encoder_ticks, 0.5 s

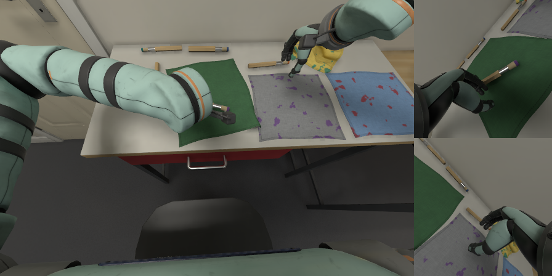R joints -24 138 42 120 -110 54 -123, 507 -239 967, 0 0 -100, 100 0 0, 45, tips 13 11 105, 18 68 105, 3 68 105. L joints 95 37 -71 129 100 -131 154, 425 8 890, 0 0 -100, -100 0 0, 22, tips 13 -22 104, 18 -58 105, 4 -57 105. Torso joints 156. Base. Head -3 52. Camera 189 -6 1243, 41 -3 -91, -6 -100 1
1776,3618,2526,3415,791,2661,647,45,13,11,105,18,68,105,3,68,105,3129,2474,1241,3517,3183,559,3795,22,13,-22,104,18,-58,105,4,-57,105,156,0,0,2048,2010,2636

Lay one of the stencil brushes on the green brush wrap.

1776,3617,2526,3415,791,2662,646,45,12,10,104,18,68,105,3,68,105,3125,2451,1211,3536,3180,541,3850,5,13,-29,102,18,-51,104,4,-53,104,155,0,0,2048,2010,2636
